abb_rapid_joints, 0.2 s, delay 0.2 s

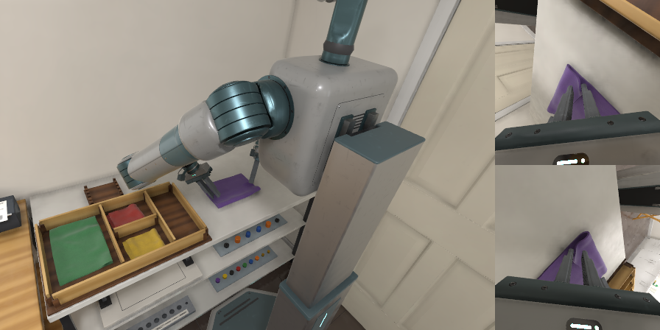R joints 61 40 -109 76 122 -53 -30, 477 -210 21, -36 50 -79, -57 55 61, 20. L joints 45 20 -79 71 92 -68 -9, 478 4 17, -40 -47 -79, 60 51 -61, 20. Torso joints 929. Base. Camera -319 550 855, 62 -56 -56, -60 -79 12
T_ROB_R: MoveAbsJ [61.2,40.2,-109.4,75.7,122.4,-53.0,-30.2], vmax, fine, tool0;
T_ROB_R: g_MoveTo 20.2;
T_ROB_L: MoveAbsJ [45.3,20.4,-78.9,71.0,91.8,-68.2,-9.4], vmax, fine, tool0;
T_ROB_L: g_MoveTo 20.2;
Set_torso [928.5];
Set_base [0.0,0.0,0.0];

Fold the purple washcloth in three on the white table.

T_ROB_R: MoveAbsJ [61.5,40.7,-108.3,73.5,123.3,-55.6,-32.2], vmax, fine, tool0;
T_ROB_R: g_MoveTo 24.5;
T_ROB_L: MoveAbsJ [46.1,21.1,-78.1,69.7,92.9,-69.6,-11.2], vmax, fine, tool0;
T_ROB_L: g_MoveTo 25.3;
